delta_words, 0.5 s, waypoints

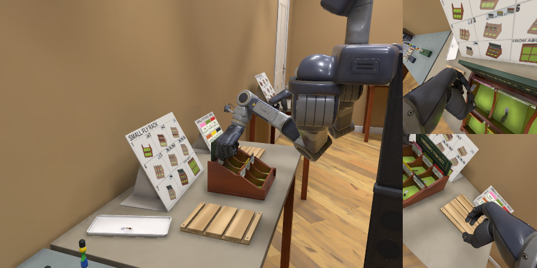R 356 361 1604, 0 100 0, -99 0 11, 24, tips 15 27 124, 24 66 125, 7 66 125, -10 40 66, -21 39 59. L 101 444 1247, 14 99 8, 82 -16 54, 1, tips 18 -35 106, 18 -58 107, 6 -44 67, -10 -41 60, -22 -41 54. Base. Camera 576, 0 26 96, 100 0 0

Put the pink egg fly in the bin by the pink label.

R left 1 close 1t500500500m500500500r500500500l500500500 L right 22 down 23 away 25 tipaway 1 cw 5 close 1t500498499i500503499m500500500r500500499l500500500 B500500500
